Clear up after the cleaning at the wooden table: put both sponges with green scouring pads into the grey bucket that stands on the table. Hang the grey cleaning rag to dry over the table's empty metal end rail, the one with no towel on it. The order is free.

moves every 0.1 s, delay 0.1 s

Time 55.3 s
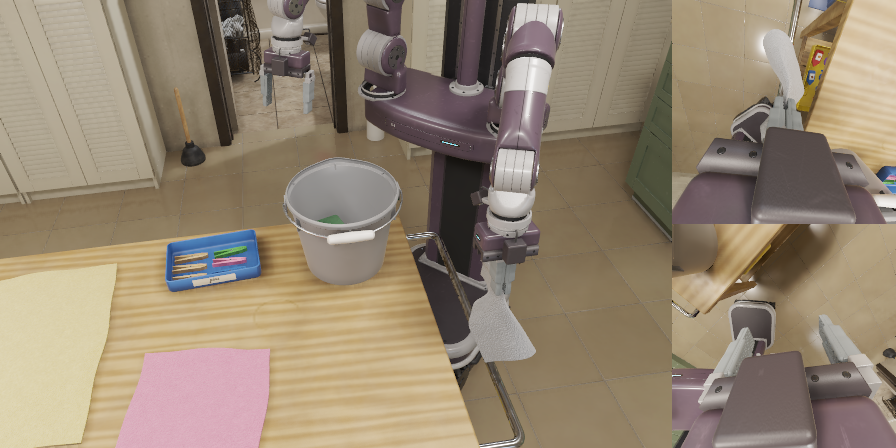C539 R464656549491599489407496538094e515568597 L565685425501599489401500486005e581594489

L502516501
L502517502
L501517502501500500500
L501517502503500501500
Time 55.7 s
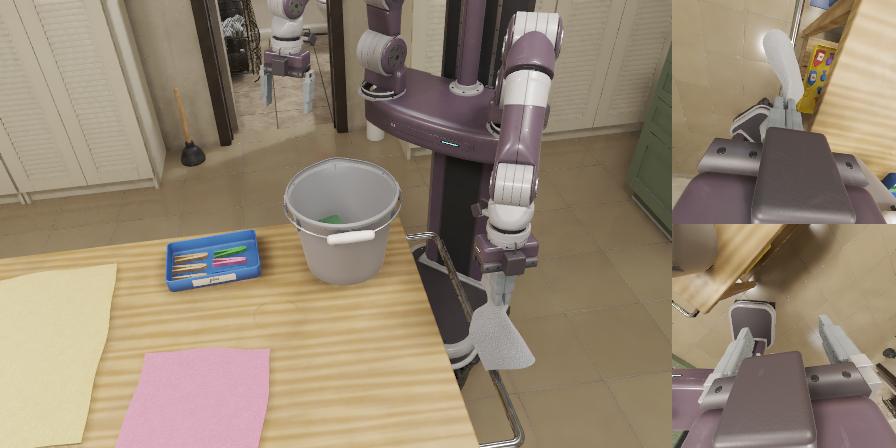C539 R464656549491599489407496538094e515568597 L565692425502599489401500486005e580598486

L502517503505500501500
L503516504506500501500
L503515505506500501500
L503514506506500501500
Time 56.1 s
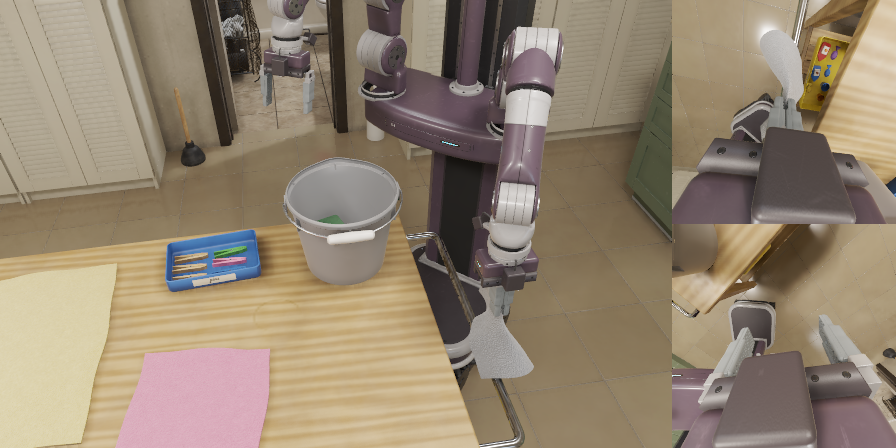C539 R464656549491599489407496538094e515568597 L566700426500600497401500486005e581604482

L503512505505500501500
L503509505504499501500
L502505503
hold
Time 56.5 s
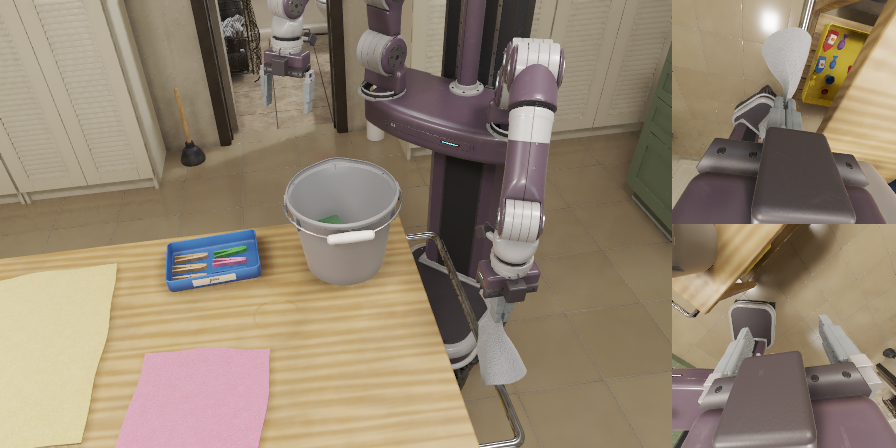C539 R464656549491599489407496538094e515568597 L567705428499600504401500486005e581607480

L500499501500500500500
hold
hold
hold
